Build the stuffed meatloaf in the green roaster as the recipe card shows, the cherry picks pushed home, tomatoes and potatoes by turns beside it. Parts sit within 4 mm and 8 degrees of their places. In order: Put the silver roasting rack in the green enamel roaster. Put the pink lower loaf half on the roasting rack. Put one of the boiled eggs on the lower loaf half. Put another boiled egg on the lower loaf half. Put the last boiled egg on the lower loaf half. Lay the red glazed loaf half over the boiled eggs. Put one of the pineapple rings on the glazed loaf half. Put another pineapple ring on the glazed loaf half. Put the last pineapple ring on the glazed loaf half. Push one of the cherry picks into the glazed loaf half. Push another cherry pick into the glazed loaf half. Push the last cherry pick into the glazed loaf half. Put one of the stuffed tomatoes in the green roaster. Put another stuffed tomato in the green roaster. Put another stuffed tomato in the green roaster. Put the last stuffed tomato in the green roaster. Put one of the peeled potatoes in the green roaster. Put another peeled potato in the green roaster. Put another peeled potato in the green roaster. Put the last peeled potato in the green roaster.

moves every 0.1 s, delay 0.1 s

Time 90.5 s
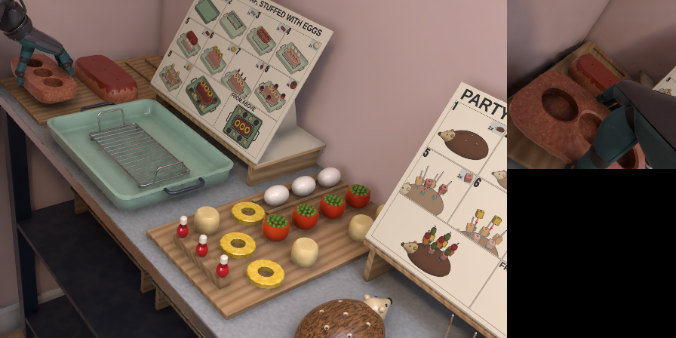C531 R395667608500600500579500562092t516490622i521600620m504595623r487599621l472595602e377618563

R506477499
R510475495
R517476488
R523480481
R528487475
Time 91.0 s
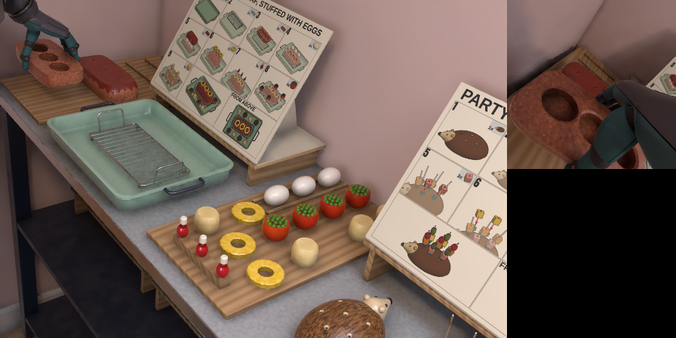C531 R400656606500600500579500562092t516490622i521600620m504595623r487599621l472595602e381608561

R530493471
R533496468
R533497467
R533498467t497536500i500472503l501499501
R533497468
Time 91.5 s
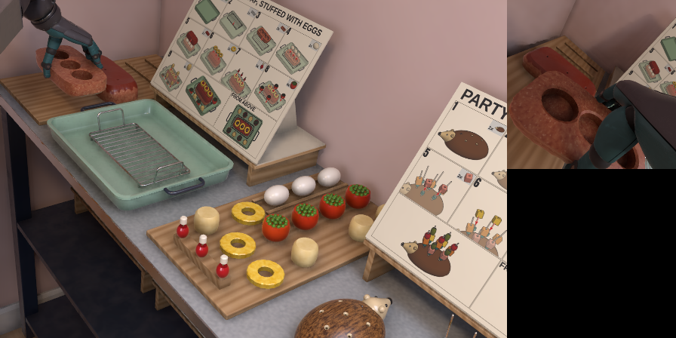C531 R417653590500600500578500562092t516490621i521600620m504595623r487599621l472595602e395606546

R532498469499500500500
R531499470
R531499470
R532498469
R533498469
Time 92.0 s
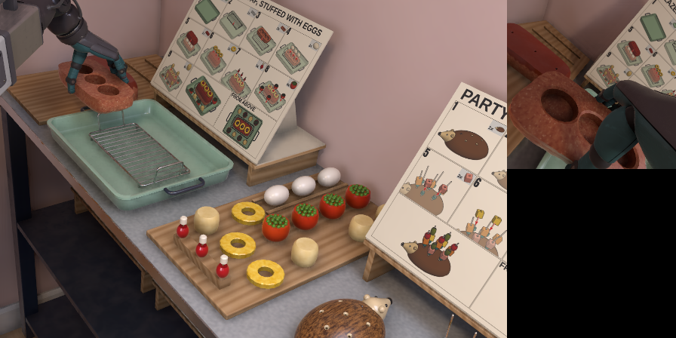C531 R434654574499600500578500562092t515490621i522600620m504595623r488600621l473595602e409606531

R533499469
R532498469
R531497469
R530499471
R527502474
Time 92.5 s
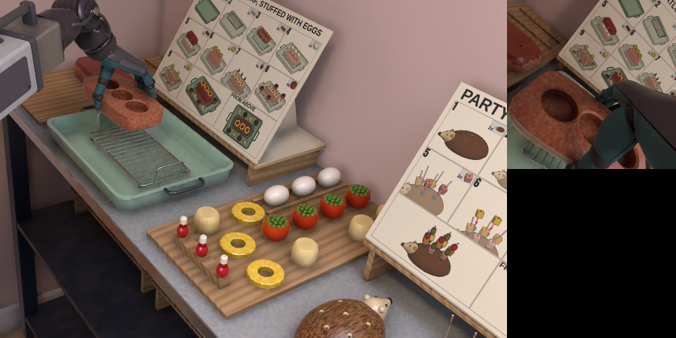C531 R451653559499600500578500562092t515490621i522599620m504595623r488600621l473595602e423606516

R522509479499500501500
R516515484t498535500m500489500r501497501l499498501
R510518491
R505518495
R502517498
